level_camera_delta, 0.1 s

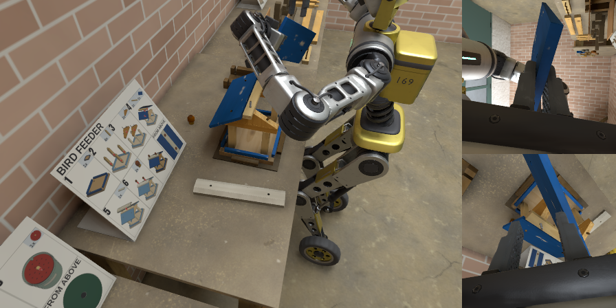R 222 386 1035, -7 98 -19, 65 -10 -75, 40. L 145 414 890, 53 48 70, -73 -17 66, 10. Base. Camera 794, 0 72 69, 100 0 0

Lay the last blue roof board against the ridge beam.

R489495510485521494500 L502501460518503522490 B500500500
